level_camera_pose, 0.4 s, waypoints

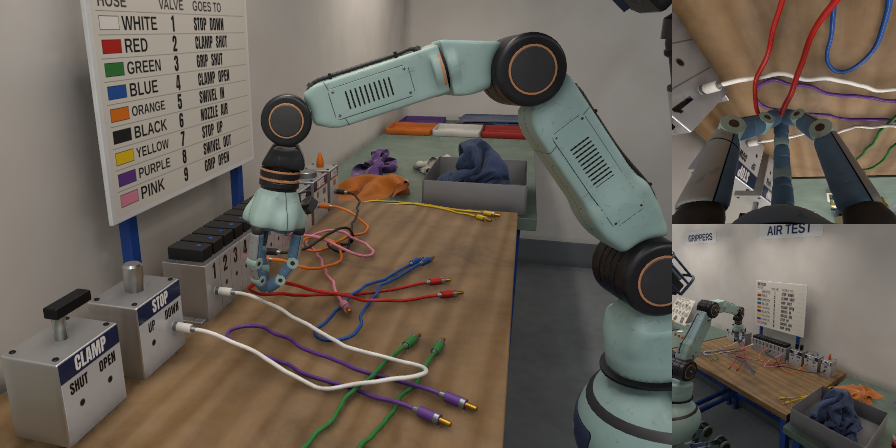R -110 369 867, -15 99 -8, 46 0 -89, 0, tips 0 -11 145, 5 0 147, -5 -1 147. Base. Camera 461, 0 30 95, 100 1 0
R472592467485599492546500411000t500500500i500500500m500500500 B500500500

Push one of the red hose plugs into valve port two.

R474600464487599493541499409047t500527481i462480461m539481461
